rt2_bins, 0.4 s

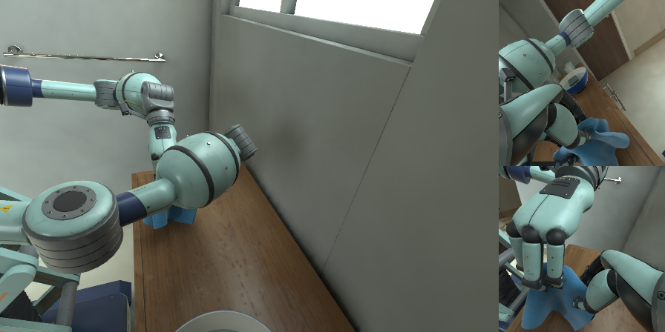R 560 -89 122, -43 -6 -90, 0 100 -7, 10, tips 15 32 125, 21 58 126, 4 57 126, -13 51 121. L 500 -93 159, 0 -16 -99, 0 99 -16, 11, tips 15 -32 125, 21 -59 126, 4 -59 125, -13 -53 122. Camera 473 -627 548, 37 76 -53, 92 -37 11

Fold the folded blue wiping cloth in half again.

0 135 128 136 124 100 130 255 128 128 128 128 128 128 128 128 128 128 128 128 128 128 128 128 128 128 255 128 128 128 128 128 128 128 128 128 128 128 128
